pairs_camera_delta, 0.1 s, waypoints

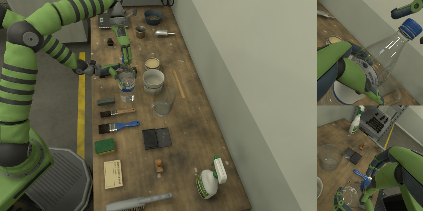R -158 -229 978, -8 57 82, 30 80 -53, 52, tips 14 7 146, 24 74 144, 6 74 144. L -159 -128 1083, 77 64 5, -53 68 -51, 82, tips 16 6 148, 23 -90 144, 5 -92 145. Camera 1002, 8 -57 -82

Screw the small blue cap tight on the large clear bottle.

R: position x=-4 y=+0 z=+0 rotation rx=+2.0 ry=-11.0 rz=-16.3 grip=-1 thumb thumb_x=+0 thumb_y=+1 thumb_z=+0 index index_x=+0 index_y=+0 index_z=+0 middle middle_x=+0 middle_y=+0 middle_z=+0 | L: position x=+0 y=+0 z=+0 rotation rx=-0.7 ry=-0.2 rz=-0.1 grip=-16 thumb thumb_x=+2 thumb_y=-24 thumb_z=+3 index index_x=-2 index_y=+24 index_z=-1 middle middle_x=-1 middle_y=+12 middle_z=-2
